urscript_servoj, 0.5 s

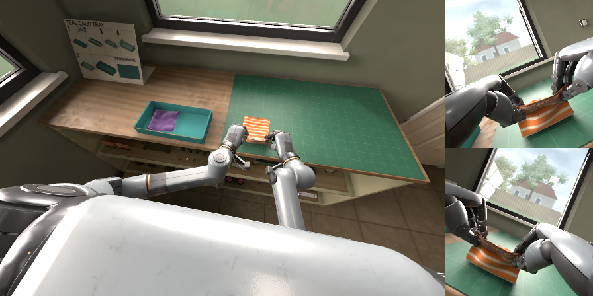R joints -26 3 -21 122 7 -22 5, 501 -123 878, 56 34 -76, 80 1 60, 0, tips 16 38 124, 24 52 125, 6 52 125, -13 48 121. L joints 13 34 -64 106 -52 -49 107, 504 -22 881, 56 -34 -76, -81 -1 -59, 0, tips 16 -36 124, 24 -50 125, 6 -49 125, -13 -48 121. Torso joints 683. Base. Head 10 60. Camera 115 12 1421, 49 9 -87, 17 -98 0
servoj([-0.4485, 0.0608, -0.3658, 2.1365, 0.1183, -0.3895, 0.0917]) # right
rq_move(255) # right
set_thumb([0.016, 0.038, 0.124]) # right
set_index([0.024, 0.052, 0.125]) # right
set_middle([0.006, 0.052, 0.125]) # right
set_ring([-0.013, 0.048, 0.121]) # right
servoj([0.2332, 0.5994, -1.1206, 1.8587, -0.9159, -0.8552, 1.8606]) # left
rq_move(255) # left
set_thumb([0.016, -0.036, 0.124]) # left
set_index([0.024, -0.050, 0.125]) # left
set_middle([0.006, -0.049, 0.125]) # left
set_ring([-0.013, -0.048, 0.121]) # left
set_torso([0.683])
set_base([0.000, 0.000, 0.0000])
set_head([0.1748, 1.0481])

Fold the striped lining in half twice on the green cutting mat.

servoj([-0.3056, 0.0744, -0.3401, 2.1340, 0.0586, -0.6664, 0.2545]) # right
set_thumb([0.018, 0.054, 0.119]) # right
set_index([0.023, 0.041, 0.121]) # right
set_middle([0.006, 0.048, 0.123]) # right
servoj([0.3241, 0.5904, -1.0937, 1.9075, -0.5619, -0.9108, 1.6629]) # left
rq_move(254) # left
set_thumb([0.018, -0.051, 0.119]) # left
set_index([0.023, -0.041, 0.122]) # left
set_middle([0.006, -0.044, 0.123]) # left
set_base([0.000, 0.000, 0.0002])
set_head([0.1722, 1.0464])
